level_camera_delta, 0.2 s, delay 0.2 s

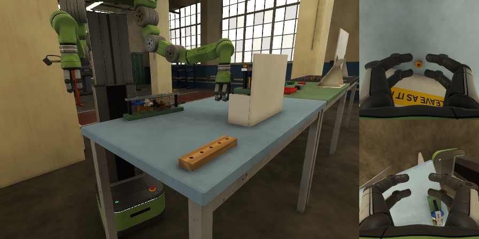R -420 97 794, 0 100 1, -40 0 92, 35, tips 18 -26 130, 18 25 131, -18 25 131, -18 -25 131. L 213 186 982, -1 100 0, 47 0 88, 23, tips 19 19 130, 18 -20 131, -18 -20 131, -18 19 131. Base. Camera 1118, -1 27 96, 100 3 0

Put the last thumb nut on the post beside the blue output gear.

R500500500500500500501t500500500i500500500m500500500r500500500 L518512492500522499502t500501500i500499500m500499500r500501500 B500500500
